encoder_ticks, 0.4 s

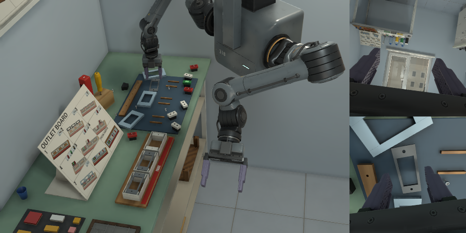R joints 63 113 -121 102 -34 0 25, 80 -641 60, 0 0 -100, -77 64 0, 60. L joints 142 47 -147 129 -81 -39 -156, 511 431 420, 66 56 -50, -64 77 0, 94. Torso joints 605. Base. Camera 1098 1145 1403, -42 -66 -62, -81 58 -7
2767,3335,675,3205,1664,2053,2334,60,3667,2581,375,3515,1130,1601,278,94,605,0,0,2048

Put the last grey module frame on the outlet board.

2769,3317,654,3195,1684,2050,2342,60,3668,2582,375,3514,1130,1602,276,94,604,0,0,2048
